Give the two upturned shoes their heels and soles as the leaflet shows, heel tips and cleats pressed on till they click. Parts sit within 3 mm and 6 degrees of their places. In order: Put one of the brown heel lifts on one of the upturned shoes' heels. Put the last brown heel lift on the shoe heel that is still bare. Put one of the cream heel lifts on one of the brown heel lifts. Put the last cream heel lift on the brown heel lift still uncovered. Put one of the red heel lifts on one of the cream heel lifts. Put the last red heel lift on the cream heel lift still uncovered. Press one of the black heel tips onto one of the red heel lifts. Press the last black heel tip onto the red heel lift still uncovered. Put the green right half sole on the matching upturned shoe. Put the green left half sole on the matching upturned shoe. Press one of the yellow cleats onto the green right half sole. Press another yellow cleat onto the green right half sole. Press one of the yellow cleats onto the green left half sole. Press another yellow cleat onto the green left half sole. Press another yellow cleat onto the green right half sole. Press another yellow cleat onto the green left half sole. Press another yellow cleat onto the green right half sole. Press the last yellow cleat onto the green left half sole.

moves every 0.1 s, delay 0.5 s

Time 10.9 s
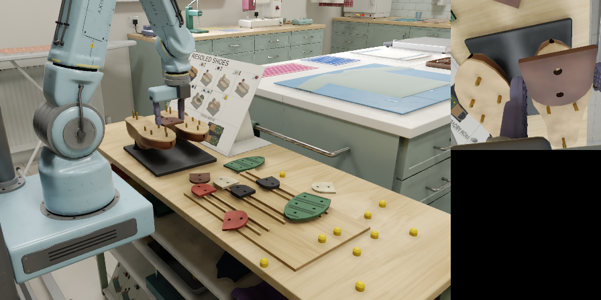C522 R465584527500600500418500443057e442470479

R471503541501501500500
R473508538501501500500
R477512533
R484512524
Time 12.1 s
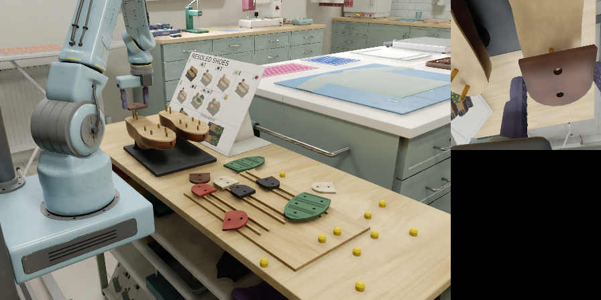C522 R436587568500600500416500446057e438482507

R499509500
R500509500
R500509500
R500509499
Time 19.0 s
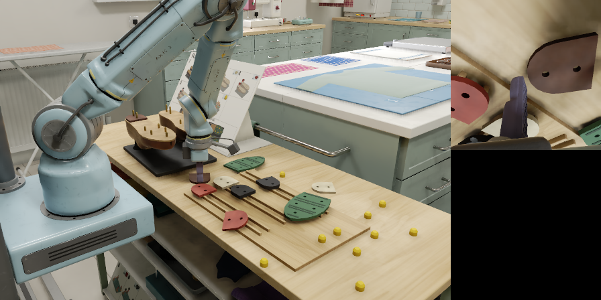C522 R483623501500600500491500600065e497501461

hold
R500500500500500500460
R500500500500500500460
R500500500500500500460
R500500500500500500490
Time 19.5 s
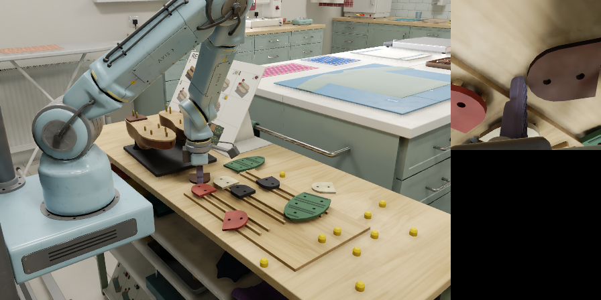C522 R483624501500600500491500600065e498503462

R500500500500500500490
R500500500500500500490
R500498500
R500494500
R500488500
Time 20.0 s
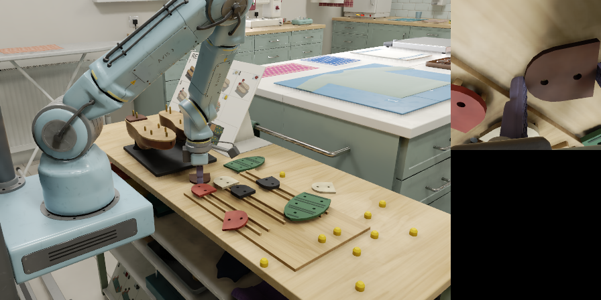C522 R483624501500600500491500600059e498503461

R500480500e487484490
R500478500
R500481499
R500488500
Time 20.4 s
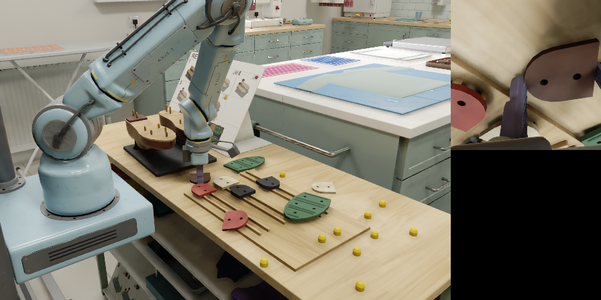C522 R483623501500600500491500600058e498502461

R500494500
hold
hold
hold
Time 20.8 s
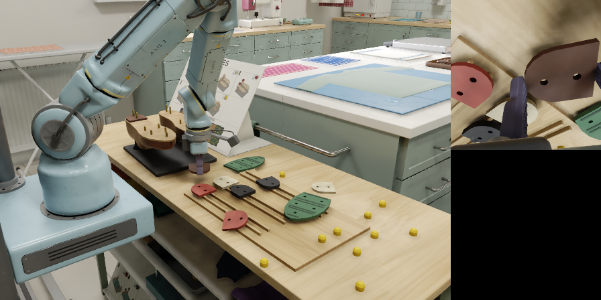C522 R483614501500600500491500600058e492494457

R499491502500501500500
R498480504500504500500
R497469507499513500500
R497461511499522500500
R495460514500527500500e471478492
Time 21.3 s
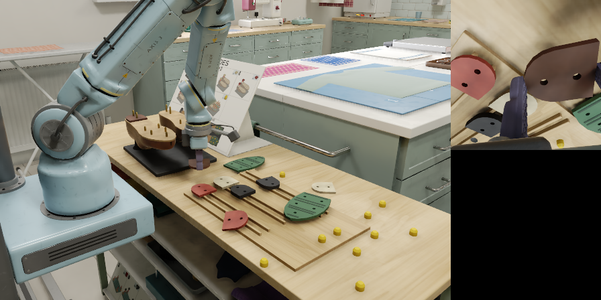C522 R483613501500600500491500600058e490493456

R494463515500531500500e472480497
R493467518500533500500e473483504
R492469522500534500500e473484509
R491472525500533500500e475487514
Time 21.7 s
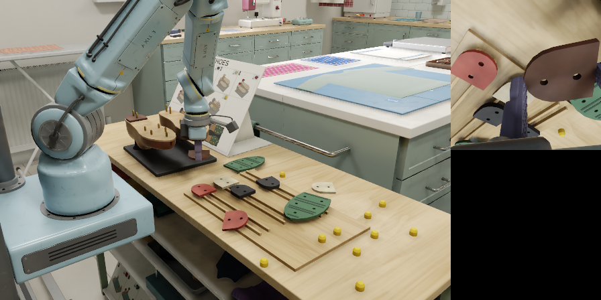C522 R482602504500600500505500600058e481485453

R490474529500533500500e478490517
R488478531500533499500e483494520
R488483533500533499500
R488487535500533500500
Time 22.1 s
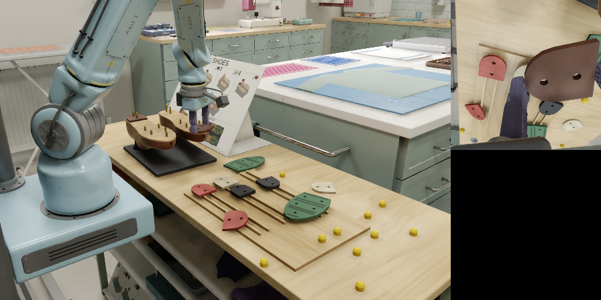C522 R479586511500600500551500586058e468477454

R487491536500533500500
R486495537500533500500
R487499537500532500500
R487502537501533499500
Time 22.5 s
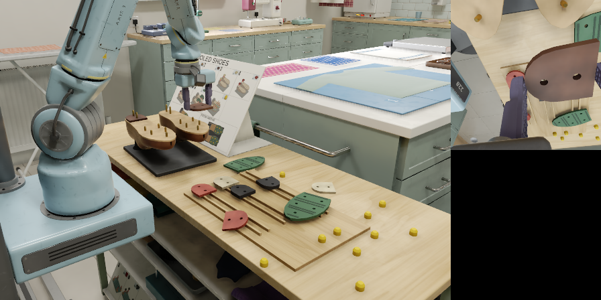C522 R474575524501600500587499550058e460473462

R487504536501533499500
R486506536500533500500
R487509536500533500500
R487512537501533500500e500515534
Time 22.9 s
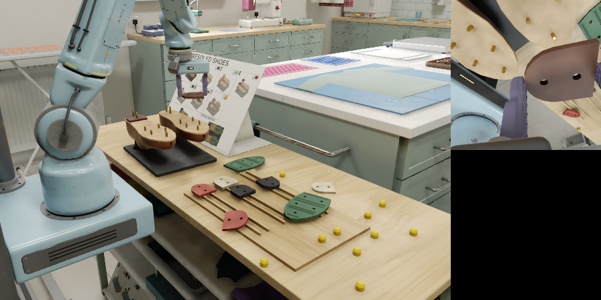C522 R468571540500600500600500501058e459475475

R486514537501532500500e500516534
R486517538500526500500e498519537
R486519537500519499500e497520536
R490517529501510499500e498517528
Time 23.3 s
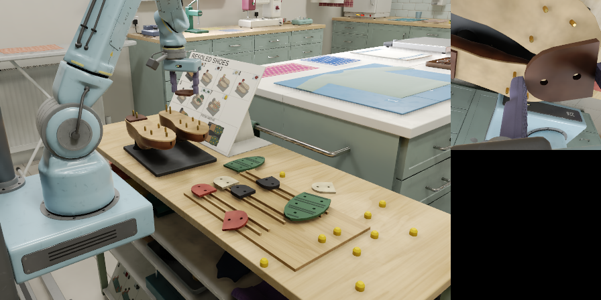C522 R462574557500600500588500452058e458479489

R493512519501503500500e499512518
R497506508
R499502502
hold
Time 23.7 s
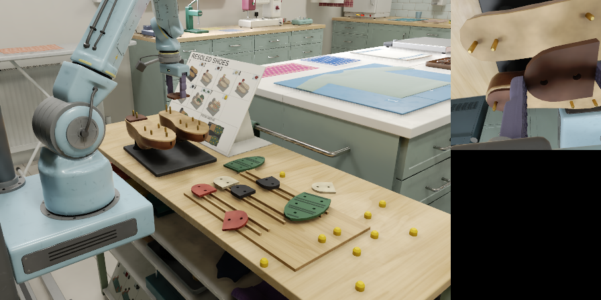C522 R456581573500600499559499419058e458488506

hold
R496501506
R492502513
R491504516
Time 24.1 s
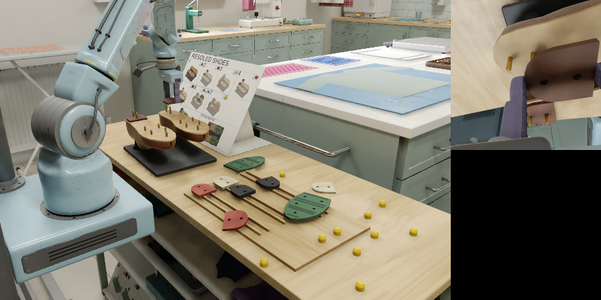C522 R453585580501600500554500416058e458491511

R492504514
R494502509
R496501505
R499503502
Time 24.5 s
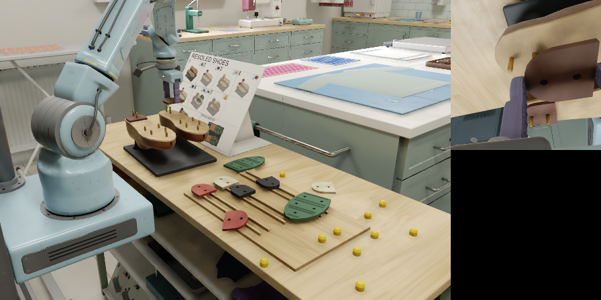C522 R452586582501600500554500416058e457492513

R500506501
R500508500500501501500
R500509500
R500509500500500500500
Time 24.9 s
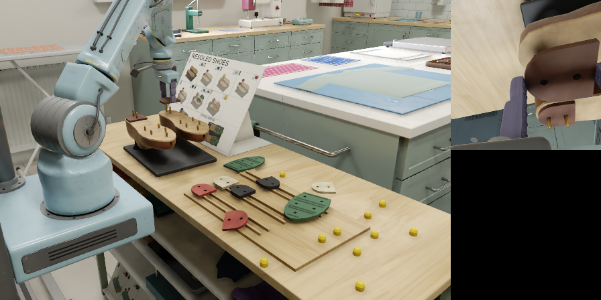C522 R449587587501600500555500416058e455495517

R499510500
R500510500
R500509500
R500508500
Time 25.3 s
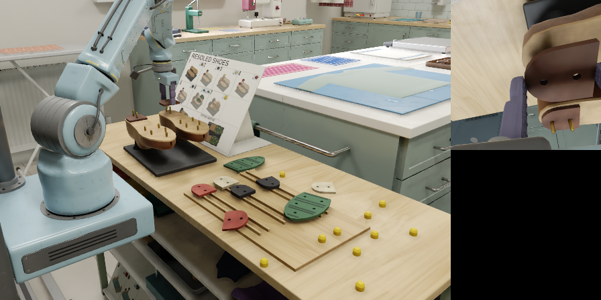C522 R449590588500600500554500416058e456496518

R500508500
R501506500
hold
hold
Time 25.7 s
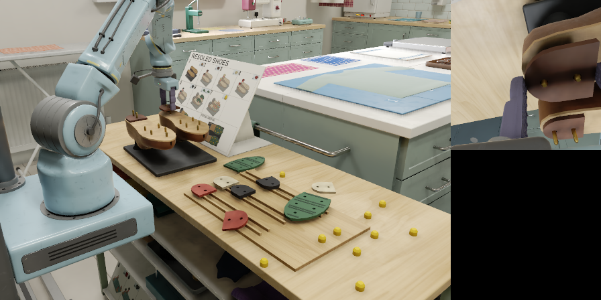C522 R449594588500600500554500416058e456498519

R500500500500500500514
R500500500500500500507
hold
hold
